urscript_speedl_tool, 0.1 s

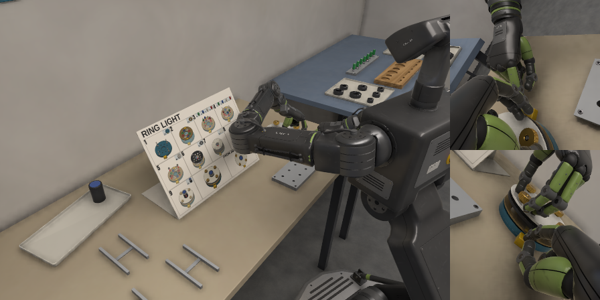R 363 772 1177, -31 94 12, -88 -33 35, 0, tips 33 78 94, 29 110 121, 5 40 64, -10 38 59, -22 38 55. L 254 710 1164, 0 100 0, -97 0 -23, 37, tips 15 -20 125, 24 -73 125, 7 -73 125, -10 -40 66, -21 -39 59. Base. Camera 1614, -1 55 83, 100 2 0

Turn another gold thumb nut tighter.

speedl(in_tool([0.000, 0.000, 0.000, 0.00, 0.00, 0.00]), a=5) # right
rq_move(255) # right
set_thumb([0.000, 0.000, 0.000]) # right
set_index([0.002, 0.012, 0.009]) # right
set_middle([0.000, 0.000, 0.000]) # right
set_ring([0.000, 0.000, 0.000]) # right
set_little([0.000, 0.000, 0.000]) # right
speedl(in_tool([-0.016, 0.026, -0.003, -0.01, -0.03, -0.23]), a=5) # left
rq_move(163) # left
set_thumb([0.000, -0.010, -0.008]) # left
set_index([0.000, 0.000, 0.000]) # left
set_middle([0.000, 0.000, 0.000]) # left
set_ring([0.000, 0.000, 0.000]) # left
set_little([0.000, 0.000, 0.000]) # left
set_base([0.000, 0.000, 0.00])
